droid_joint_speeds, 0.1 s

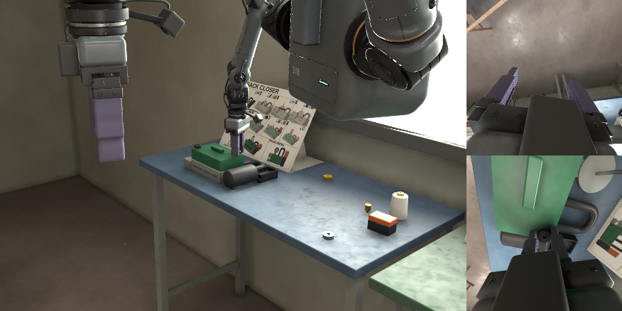R joints 39 108 -119 88 -13 15 123, 11 -711 927, 0 0 -100, -70 -71 0, 25. L joints 139 35 -139 78 -84 41 118, 540 374 1353, 0 0 -100, 0 -100 0, 94. Torso joints 576. Base. Camera 586 1011 1550, -29 -90 -33, -95 31 1

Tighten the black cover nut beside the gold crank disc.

[0.44, 0.08, -0.22, -0.02, -0.24, -0.02, 2.00, 1.00, 0.00, 0.00, 0.00, 0.00, 0.00, 0.00, 0.00, 0.00, 0.000, 0.000, 0.000, 0.00]
